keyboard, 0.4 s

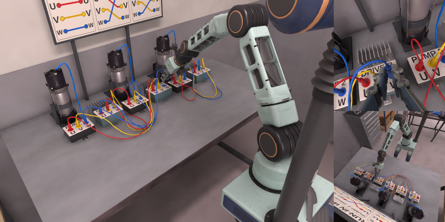R -32 604 1189, -40 73 55, 81 0 59, 11. Base. Camera 715, -2 56 83, 100 4 0

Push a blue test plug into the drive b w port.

> a1 f9 s1 l1 x11
